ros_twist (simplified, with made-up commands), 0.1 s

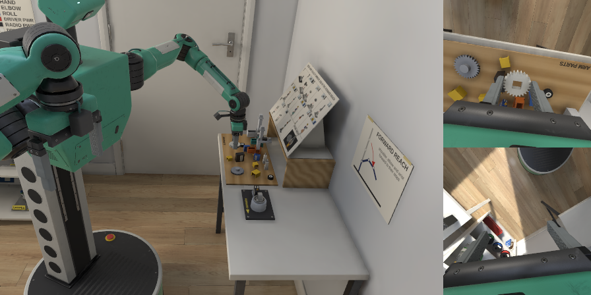R 398 -359 525, 1 -1 -100, 0 100 -1, 110. L 398 554 81, 0 0 -100, -42 91 0, 50. Base. Camera 822 -741 903, -30 79 -53, 92 39 6

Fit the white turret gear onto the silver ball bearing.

right_twist: {linear: {x: 0.003, y: 0.000, z: -0.001}, angular: {x: 0.00, y: 0.00, z: 0.00}}
right_gripper: {position: 0.110}
left_twist: {linear: {x: 0.163, y: -0.215, z: 0.019}, angular: {x: 0.00, y: 0.00, z: 0.00}}
left_gripper: {position: 0.040}
cmd_vel: {linear: {x: 0.000, y: 0.000}, angular: {z: 0.00}}
